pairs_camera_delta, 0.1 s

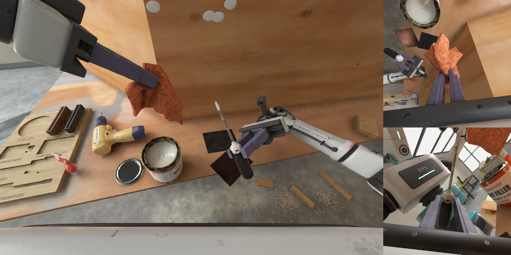R 122 64 331, -73 39 -56, -53 21 82, 32. L -91 -104 269, 53 7 85, -67 -58 46, 10. Base. Head 0 51. Camera 1365, 0 -62 -78

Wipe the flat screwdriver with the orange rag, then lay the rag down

R: position x=+0 y=+0 z=+0 rotation rx=-0.1 ry=+0.0 rz=-0.1 grip=-31 | L: position x=+0 y=+0 z=+0 rotation rx=+0.0 ry=+0.1 rz=+0.1 grip=-5 | base forward=+0 left=+0 turn_left=+0.0
